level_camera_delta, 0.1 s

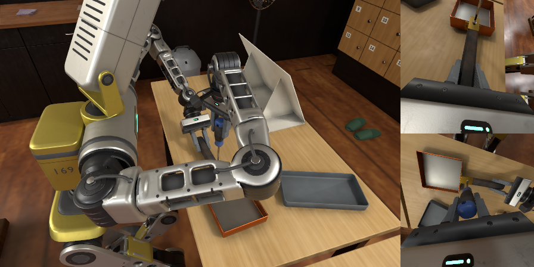R 62 510 583, -1 100 -1, -70 0 71, 33. L 16 697 698, 31 57 -76, -93 0 -37, 29. Base. Camera 732, 0 67 74, 100 -1 0

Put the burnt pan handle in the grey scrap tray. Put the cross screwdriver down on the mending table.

R500500500500500500467 L500500500500500500471 B500500500
